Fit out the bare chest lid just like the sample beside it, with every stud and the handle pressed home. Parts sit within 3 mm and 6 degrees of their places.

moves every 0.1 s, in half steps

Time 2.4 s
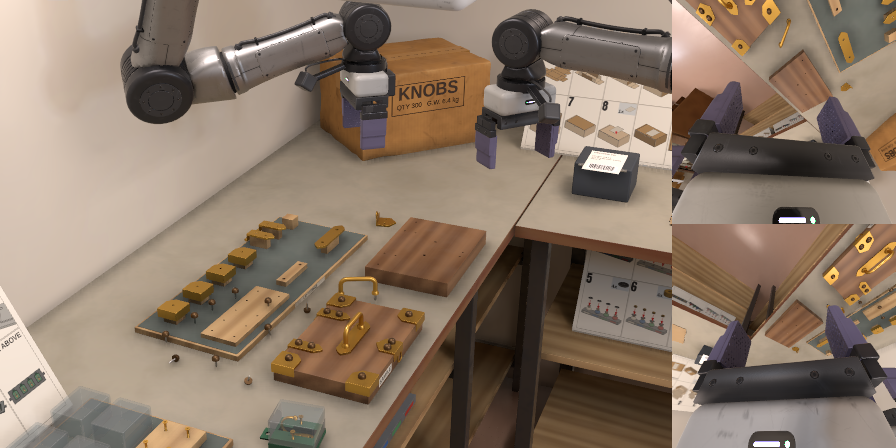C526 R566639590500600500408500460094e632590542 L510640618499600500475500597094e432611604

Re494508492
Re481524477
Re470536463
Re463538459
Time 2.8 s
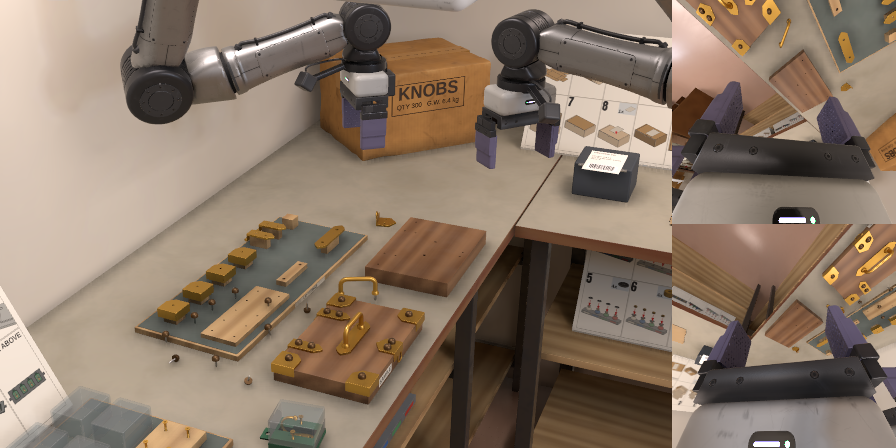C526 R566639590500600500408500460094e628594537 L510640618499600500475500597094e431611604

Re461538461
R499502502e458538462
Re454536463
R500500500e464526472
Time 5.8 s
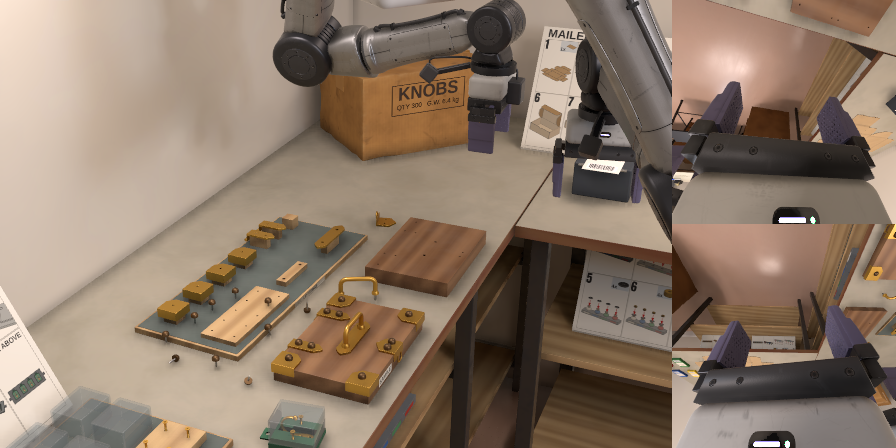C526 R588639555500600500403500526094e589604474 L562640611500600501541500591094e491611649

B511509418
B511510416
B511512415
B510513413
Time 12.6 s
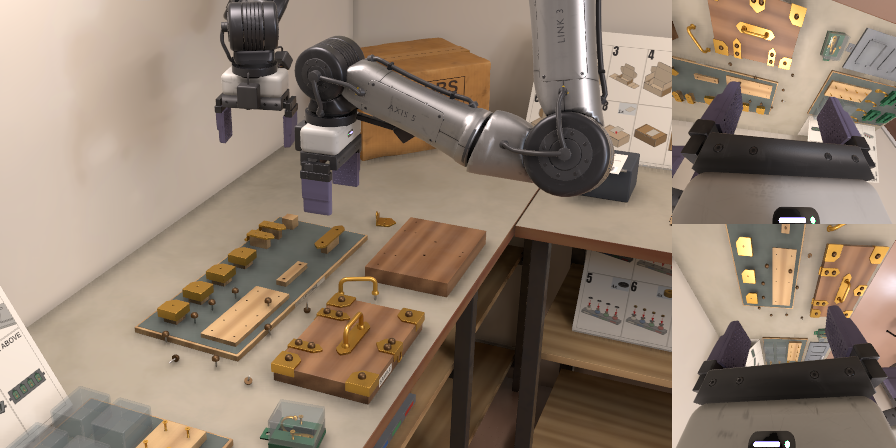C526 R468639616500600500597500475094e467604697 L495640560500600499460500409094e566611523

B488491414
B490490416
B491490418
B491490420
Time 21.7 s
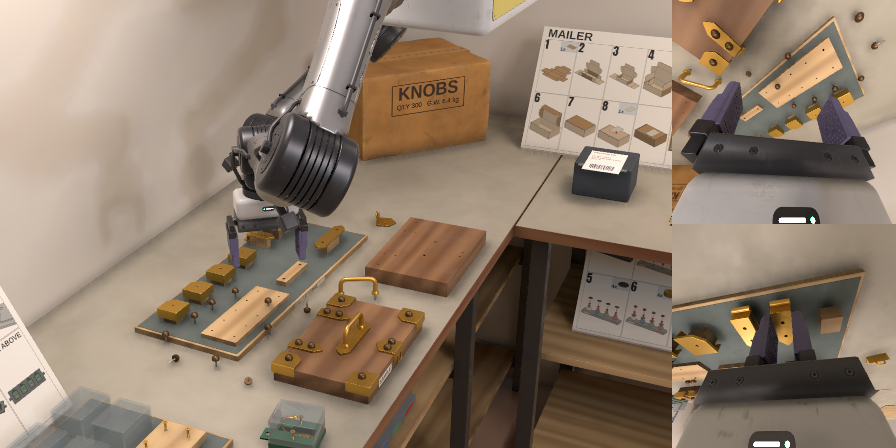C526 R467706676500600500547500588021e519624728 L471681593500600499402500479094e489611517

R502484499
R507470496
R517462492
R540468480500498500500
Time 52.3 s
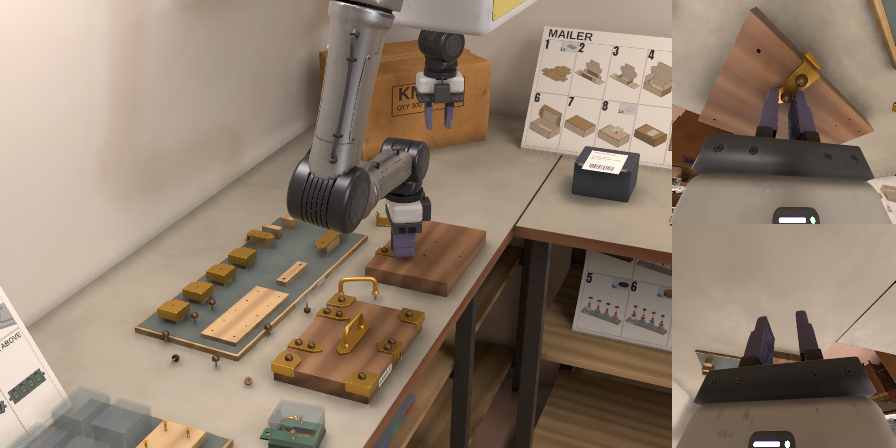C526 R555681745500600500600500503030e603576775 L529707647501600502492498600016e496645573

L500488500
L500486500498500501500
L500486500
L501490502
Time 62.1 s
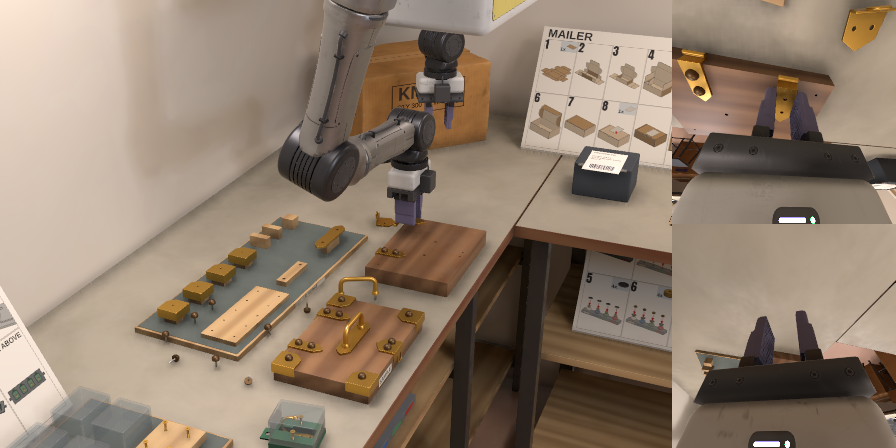C526 R555681745500600500600500503030e603576775 L534702672500600500543500590021e492644603

L498506499
L498510499499500502500
L501516498
L501520498
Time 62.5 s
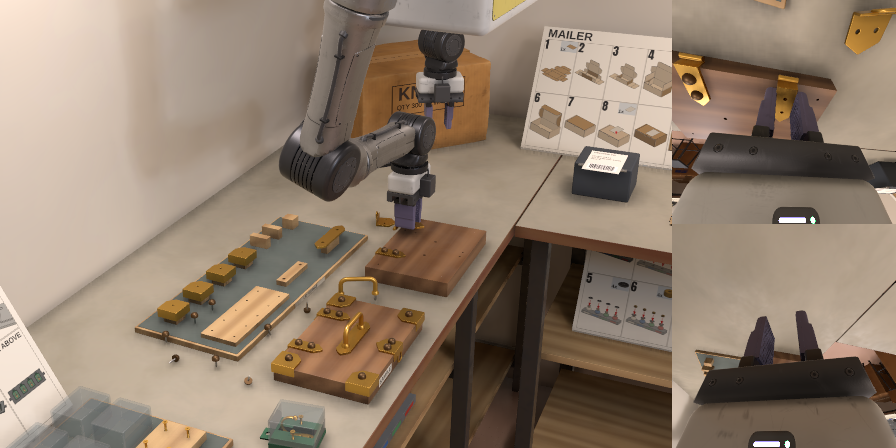C526 R555681746500600500600500503030e603576775 L533705672499600500543500590021e492644603

L501520498498500499500
L502512499
L504508499
L502504499500500500515
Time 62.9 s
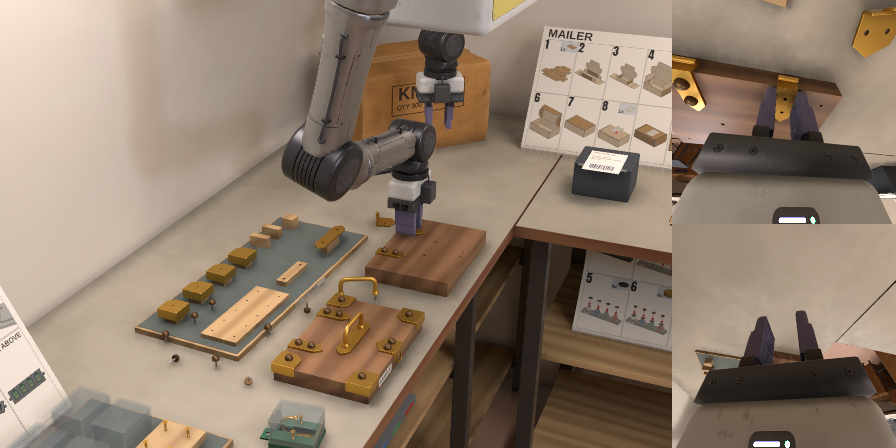C526 R555681745500600500600500503030e603576775 L534708671500600499543501590021e493644603

L500502500500500500509
hold
hold
hold
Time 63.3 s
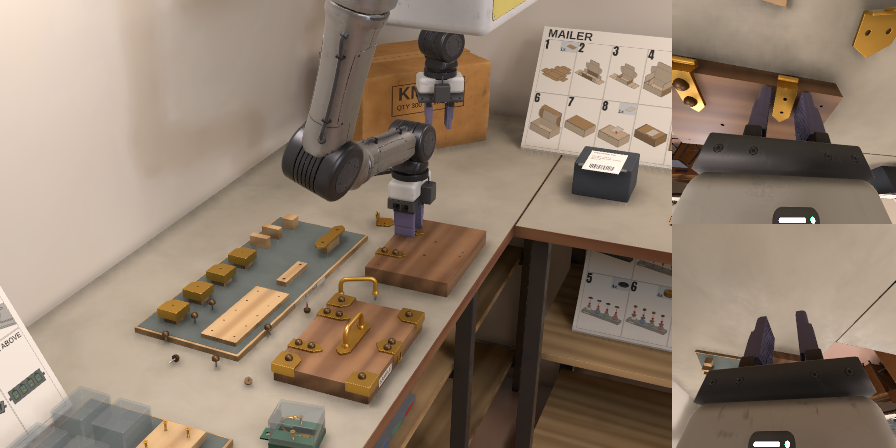C526 R555681745500600500600500503030e603576775 L534708671500600499543501590030e493644603

hold
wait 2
L501494498
L497486497500500500496
L483480487
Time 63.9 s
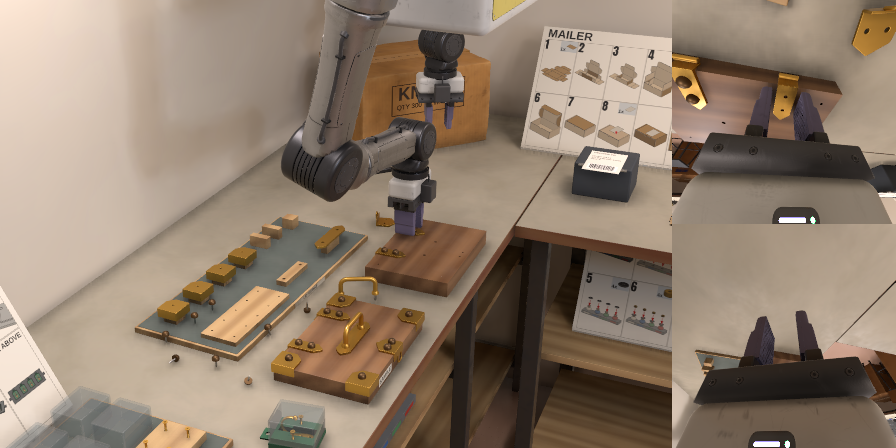C526 R555681745500600500600500503030e603576775 L534706671500600499543501590030e493644603

L465480474
L442486454
L424492441e445490432
L416496435e443484425
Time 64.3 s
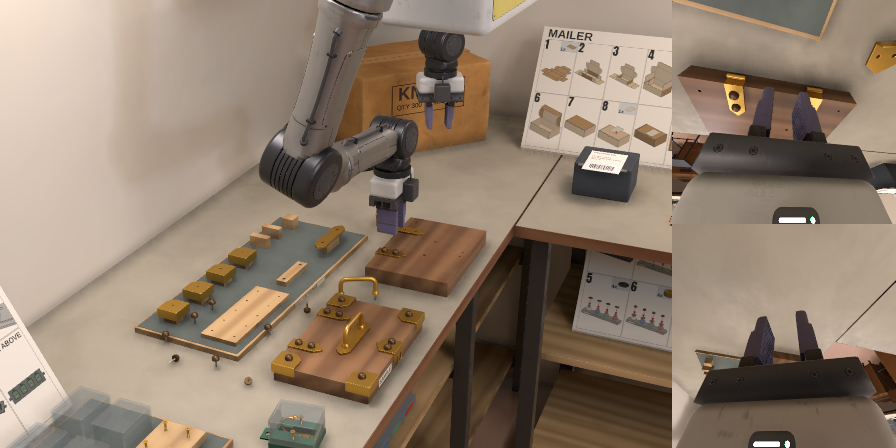C526 R555681746500600500600500503030e603576775 L522703662500600499543501590026e484643593

L415496436e441478427
L415498438e442472429
L415500438
L417502437500502500500
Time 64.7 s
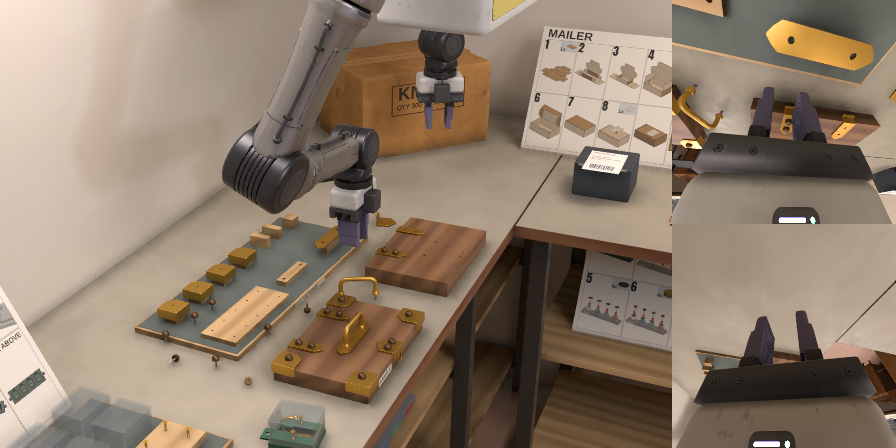C526 R555681746500600500600500503030e603576775 L504703649500600500543501590026e472637577

L417502437
L417500437
L417498437
L418496435
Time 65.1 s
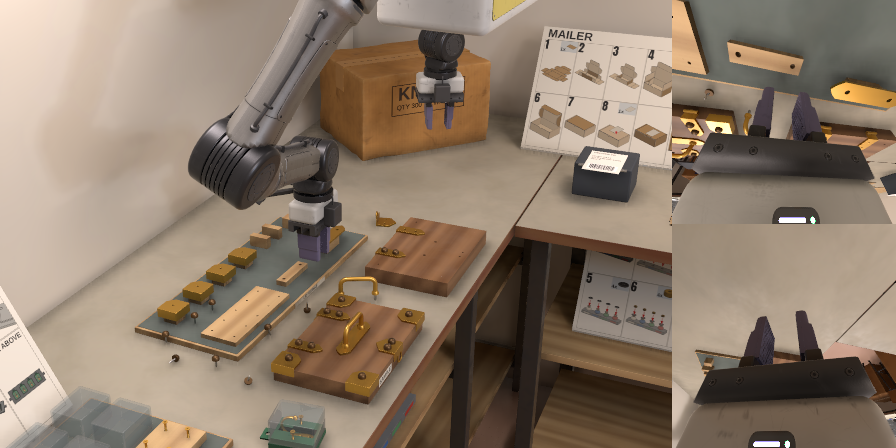C526 R555681745500600500600500503030e603576775 L487703635500600500544500590026e462628563

L418494433
L418496433
L418496435
L418496435502500501500
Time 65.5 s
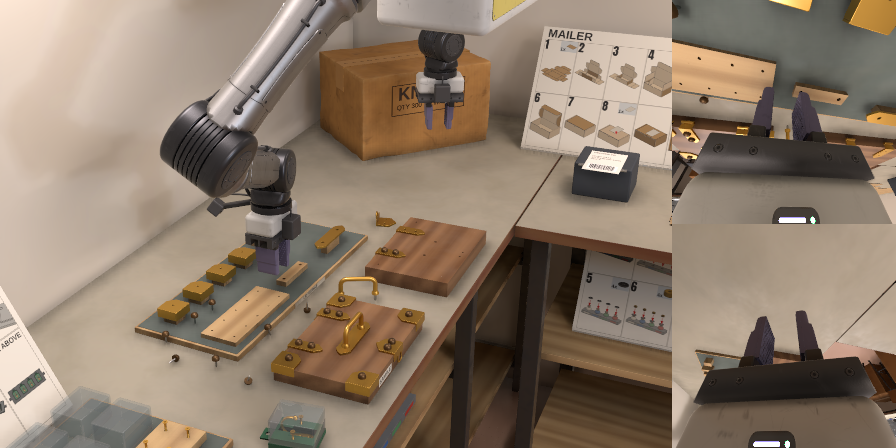C526 R555681745500600500600500503030e603576775 L469702621500600500544500590026e456618551

L416498435
L417500437
L425500445
L445500459
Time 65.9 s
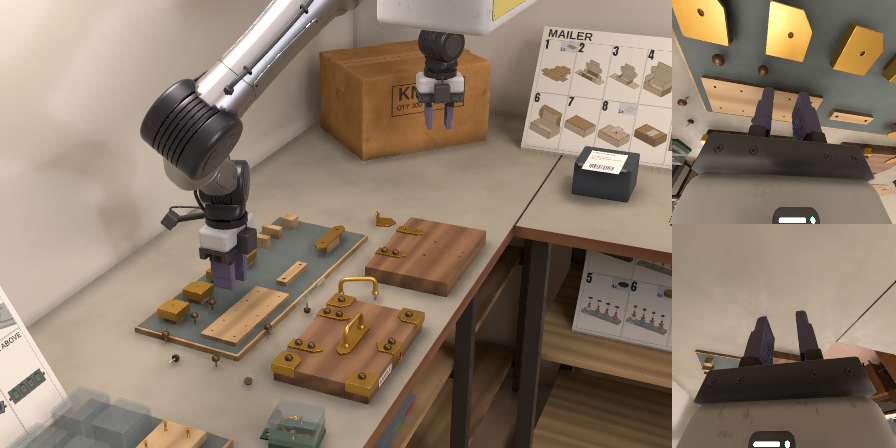C526 R555681745500600500600500503030e603576775 L452701608500600501544500590026e452608542

L468500473
L487500488
L495502497
hold
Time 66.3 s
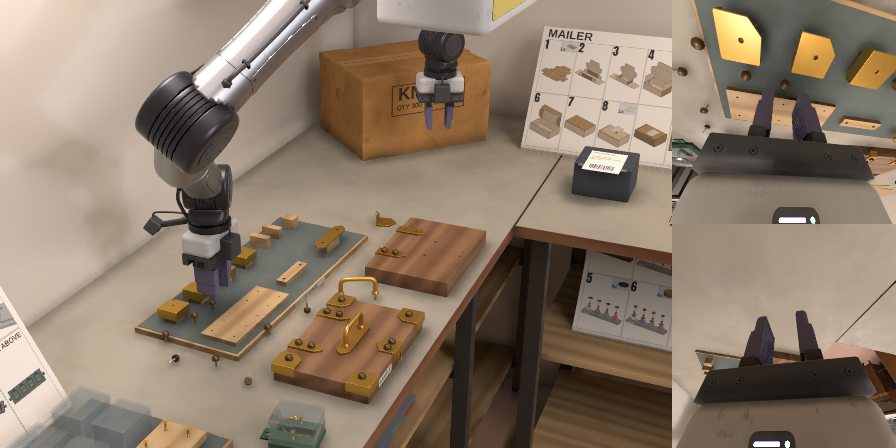C526 R555681745500600500600500503030e603576775 L447701605500600501544500590026e452606540

hold
hold
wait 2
L502506501
L502514501
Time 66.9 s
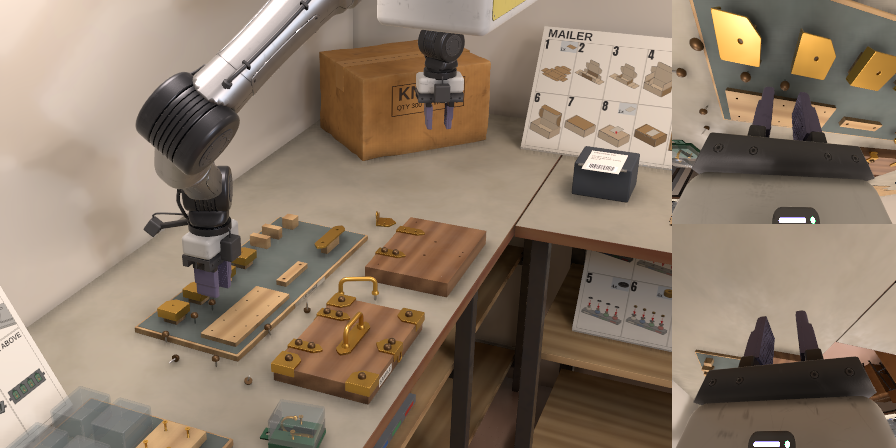C526 R555681745500600500600500503030e603576775 L448702605500600500544500590026e452606540

L502522501
L500528500
L501528498
L502522501
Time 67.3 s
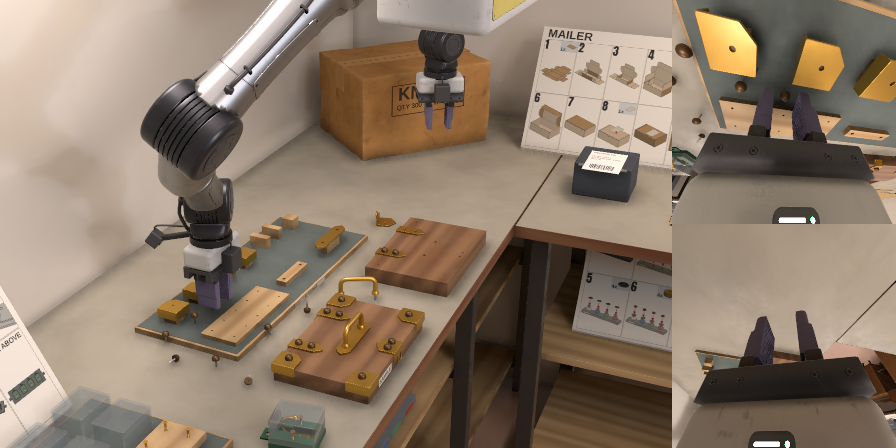C526 R555681745500600500600500503030e603576775 L448708605500600500544500590026e453609542

L500514500
L498508499
hold
hold
L500498500500500500481
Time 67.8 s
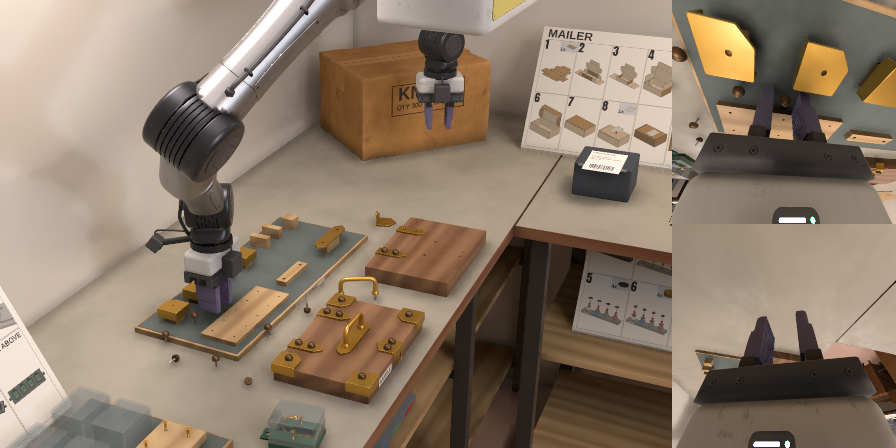C526 R555681745500600500600500503030e603576775 L448709605500600500544500590026e453610543

hold
L500500500
hold
hold
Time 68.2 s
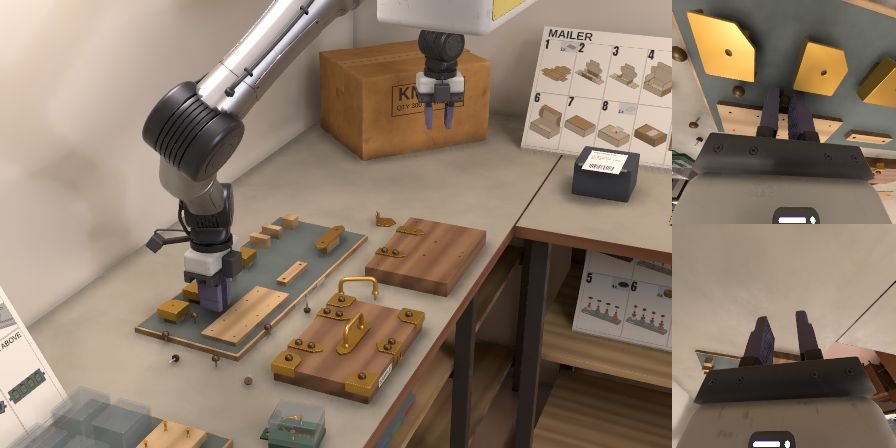C526 R555681745500600500600500503030e603576775 L448709605500600500544500590011e453610543

hold
hold
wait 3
L500492500
L502482501
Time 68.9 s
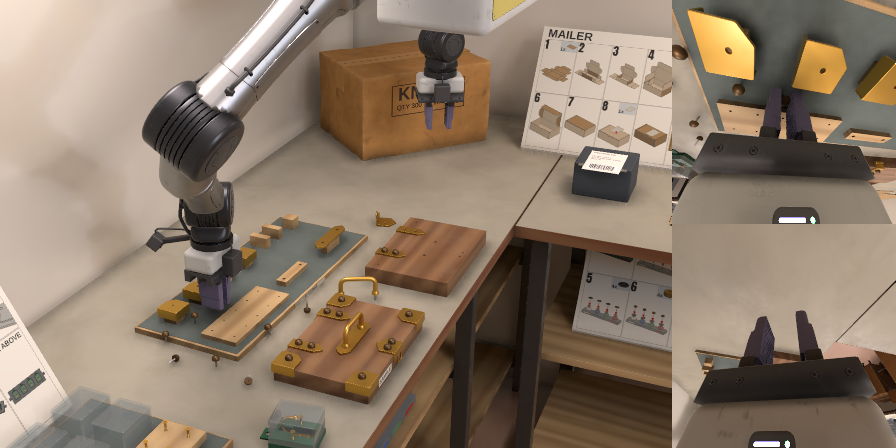C526 R555681746500600500600500503030e603576775 L448708605500600500544500590011e453610543

L512476509
L527474522500498500500
L550482540500496500500
L569490553500494500500
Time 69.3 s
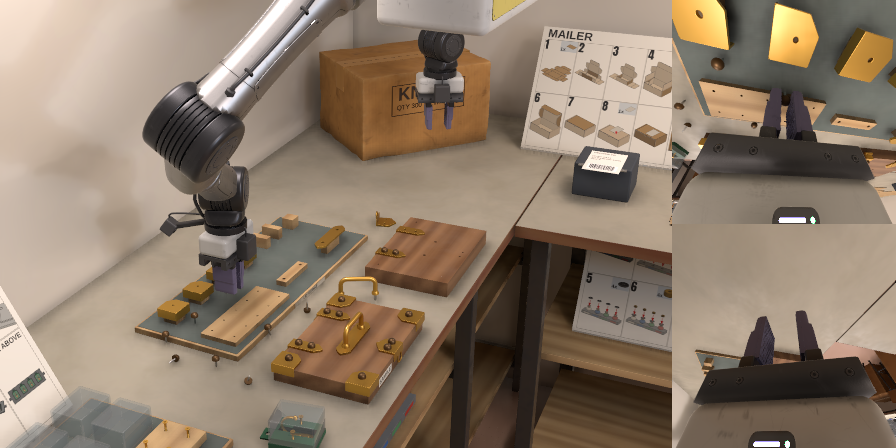C526 R555681745500600500600500503030e603576775 L455704610499600500542500591011e453610543

L581496563500492500500
L584498567500492500500
L585498570500492500500
L586496568501492498500
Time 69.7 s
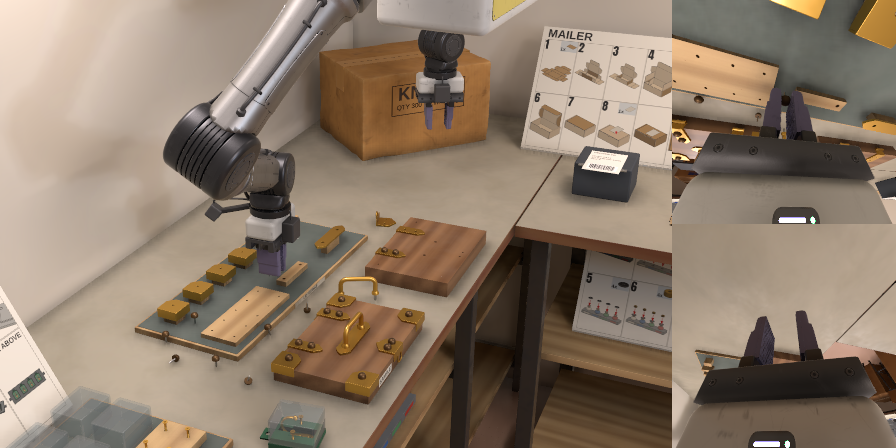C526 R555681745500600500600500503030e603576775 L473703625499600500536500593011e457620552

L584498567501492498500
L582500565500494500500
L584498565500494500500
L587496564500492500500
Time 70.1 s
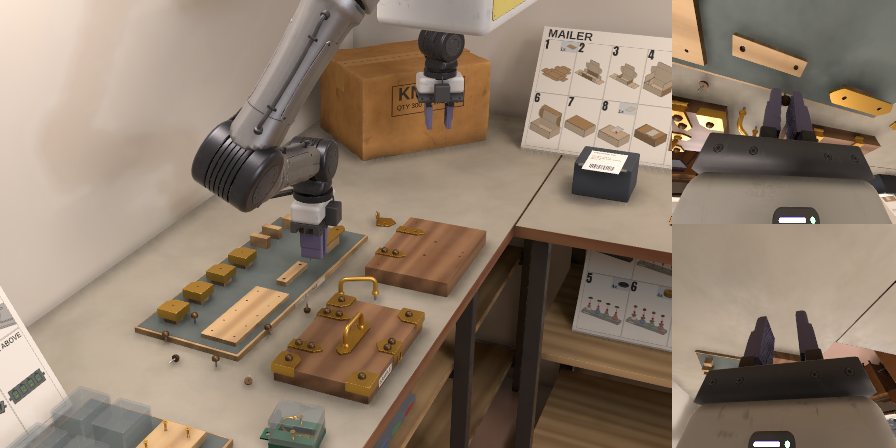C526 R555681745500600500600500503030e603576775 L491702639500600501531499595011e464630564

L586496566500492500500
L586496568500492500500
L586496568500492500500
L584496565500492500500
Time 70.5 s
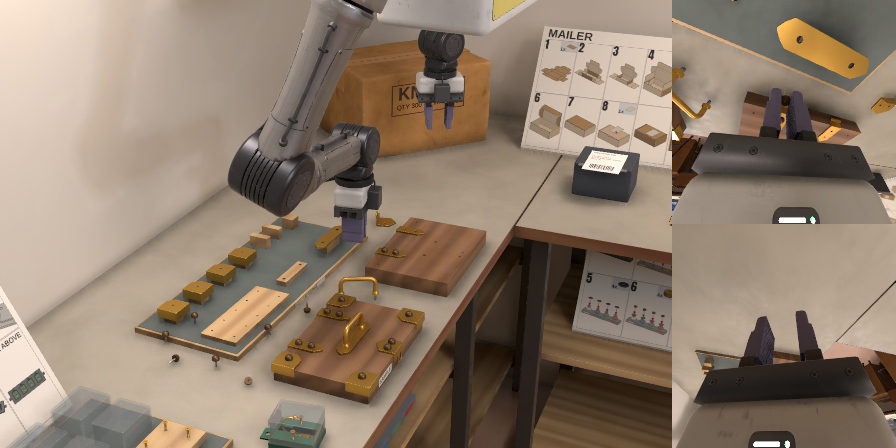C526 R555681746500600500600500503030e603576775 L510702653500600500525500597011e475639578

L586496566500492500500
L584498567500494500500
L582498567500494500500
L573498560502494501500
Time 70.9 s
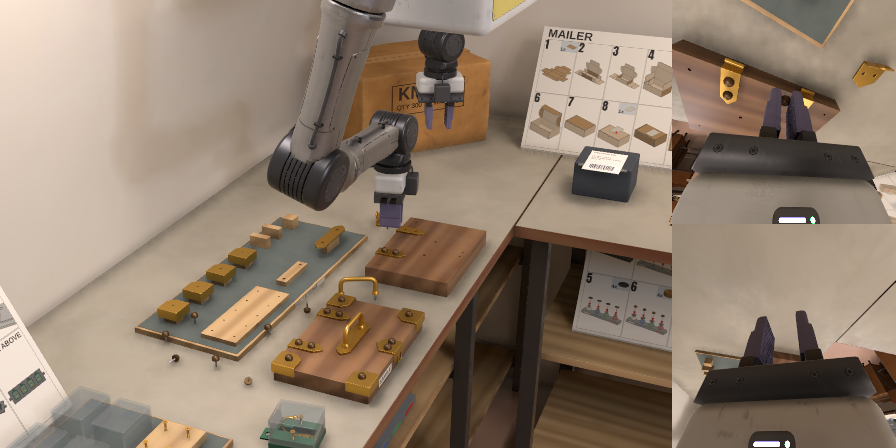C526 R555681746500600500600500503030e603576775 L527701667499600500520500598011e488644594

L555498543502494501500
L532500527500496500500
L513500512
L505500503
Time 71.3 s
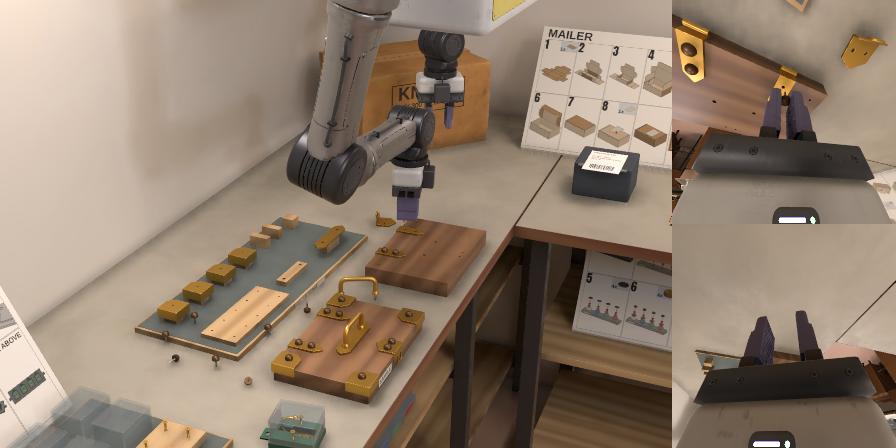C526 R555681746500600500600500503030e603576775 L533701672499600500518500598011e495645601

L502500499
hold
hold
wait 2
L501504498498500499500
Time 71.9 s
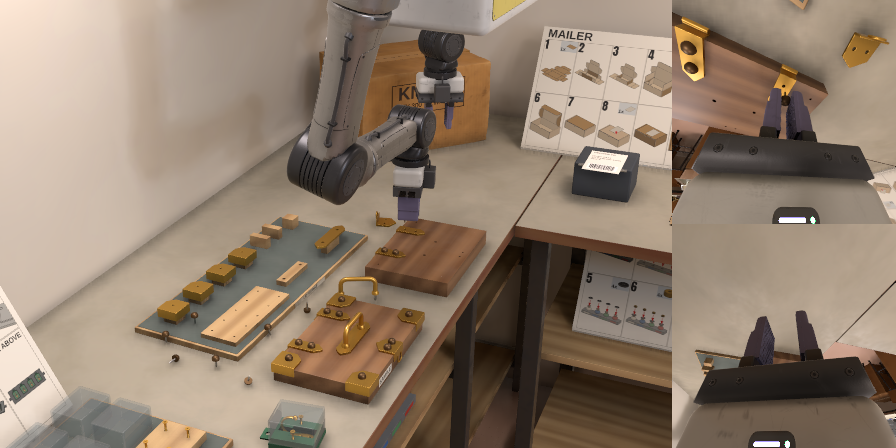C526 R555681745500600500600500503030e603576775 L534701672499600500518500598011e495645601

L501508498496500499500
L502512499495500497500
L502516499
L502518499498500499500
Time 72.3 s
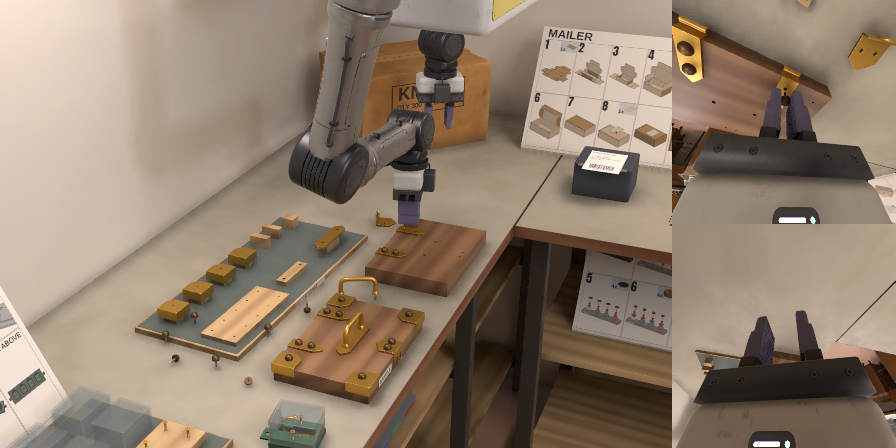C526 R555681746500600500600500503030e603576775 L534704672501600497518502598011e496645602

L500516500
L500510500
hold
L501504498
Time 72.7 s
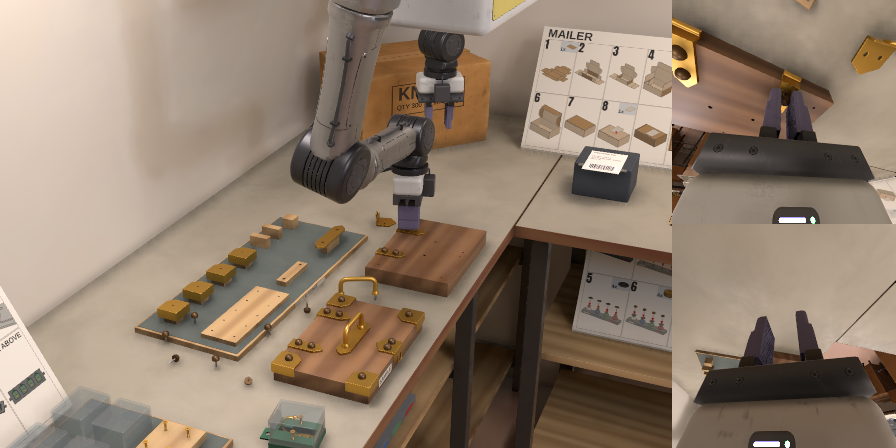C526 R555681746500600500600500503030e603576775 L534706672501600497518503598011e497645602

L500504500
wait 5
L501502498
L501504498
hold
L500506500498500499514
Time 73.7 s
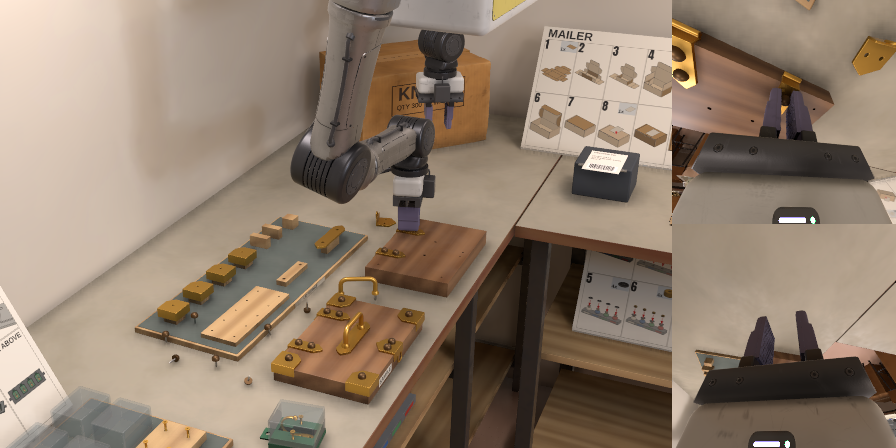C526 R555681746500600500600500503030e603576775 L534706672501600497518503598011e497645602

L500504500498500499505
hold
hold
hold
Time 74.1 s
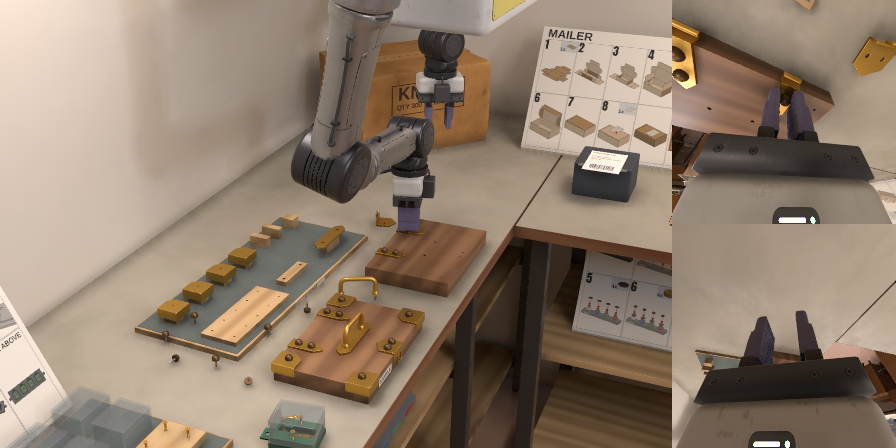C526 R555681745500600500600500503030e603576775 L534707672501600496518503598016e497645602

hold
L500500500
L500498500
L500494500502500501500
L500488500504500501500
